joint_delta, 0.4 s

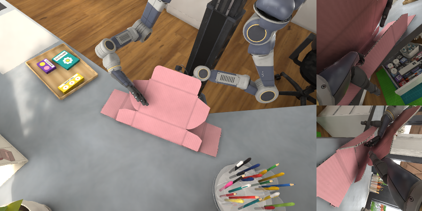R joints 37 26 -45 86 72 -74 -126, 527 -61 826, 68 38 -63, -46 89 4, 30, tips 57 103 74, 27 141 100, 6 155 99, -17 145 98, -40 123 85. L joints -87 -31 33 117 151 63 -115, 374 92 752, 25 -2 -97, -96 8 -25, 96, tips 15 12 123, 21 -105 125, 5 -105 125, -12 -106 121, -28 -103 103. Torso joints 531. Base. Camera 807 282 1554, -45 -26 -86, -65 75 11

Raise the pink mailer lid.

R531446494559446506525499t499501500i506501499m500500500r499500501l500499501 L498503513496527501482500t500499501i500499500m500506501r500500500l500499500 B500500500
